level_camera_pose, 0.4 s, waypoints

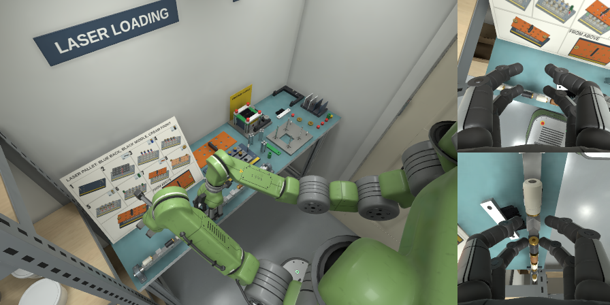R -86 838 375, -25 94 -23, 68 0 -73, 30, tips 19 -23 146, 18 23 147, -18 15 148, -18 -16 148. L -228 707 306, -41 87 28, 55 -1 83, 30, tips 18 23 147, 18 -23 147, -18 -23 147, -18 23 147. Base. Camera 874, 0 78 62, 100 0 0
R479709344475594477568500427030t500500500i500500500m500500500r500500500 L443677327459587528555499583030t500500500i500500500m500500500r500500500 B500500500

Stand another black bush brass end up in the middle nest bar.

R479707344475594477568500427030t500499500m500493498r500507498 L443677327459587528555500583030t500501500
